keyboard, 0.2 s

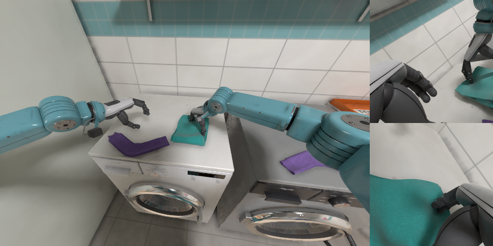R 60 401 449, 0 100 1, -45 0 89, 96, tips 16 -7 123, 21 106 124, 4 108 125. L -168 296 375, 39 87 30, -45 47 -76, 46, tips 15 -16 124, 21 -77 125, 4 -78 125. Base. Head 9 40. Camera 429, 0 65 76, 100 0 0

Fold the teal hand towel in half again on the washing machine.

R> d10 f1 s2 q4 L> x1
